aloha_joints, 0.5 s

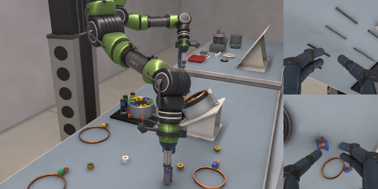R joints 39 7 74 -15 -68 -131, 404 -475 894, -4 35 -94, -9 93 35, 34, tips 0 -26 145, 12 25 147, -12 25 146. L joints 22 -14 105 40 -96 83, 362 257 952, 0 0 -100, 22 -98 0, 26, tips 0 22 146, 12 -21 147, -12 -21 147. Torso joints 841. Base. Camera 488 -1136 1365, -22 90 -38, 97 24 0
[0.385, -0.250, 1.827, 0.696, -1.681, 1.447, 0.20, 0.000, 0.022, 0.146, 0.012, -0.021, 0.147, -0.012, -0.021, 0.147, 0.687, 0.128, 1.298, -0.257, -1.192, -2.287, 0.27, 0.000, -0.026, 0.145, 0.012, 0.025, 0.147, -0.012, 0.025, 0.146, 0.841, 0.000, 0.000, 0.000]

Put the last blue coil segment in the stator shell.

[0.384, -0.250, 1.827, 0.695, -1.681, 1.448, 0.20, 0.000, 0.022, 0.146, 0.012, -0.021, 0.147, -0.012, -0.021, 0.147, 0.699, 0.141, 1.271, -0.263, -1.173, -2.271, 0.27, 0.000, -0.025, 0.146, 0.012, 0.025, 0.147, -0.012, 0.025, 0.147, 0.841, 0.000, 0.000, 0.000]
